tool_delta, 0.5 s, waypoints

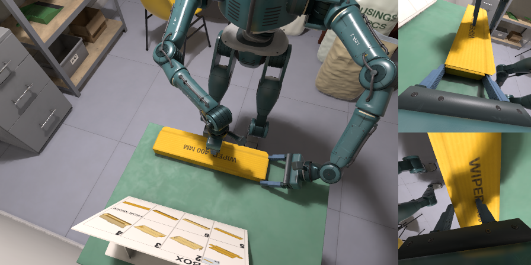R 29 821 410, -3 100 9, -28 7 -96, 51. L 207 853 320, -81 53 24, 28 0 96, 87. Base. Camera 871, -3 87 49, 100 4 0

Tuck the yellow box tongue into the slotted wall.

R499500508482501502497 L500500500500500500499 B500500500
